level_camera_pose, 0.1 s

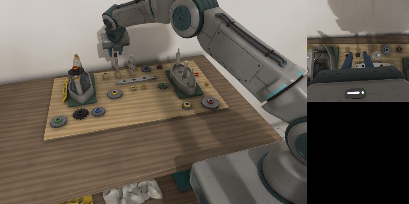R -174 471 907, -16 87 48, 95 0 32, 32. Base. Camera 613, 0 64 77, 100 1 0
R456618477484587548595500532032 B500500500

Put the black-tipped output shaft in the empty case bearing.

R457621477484586548595500532032
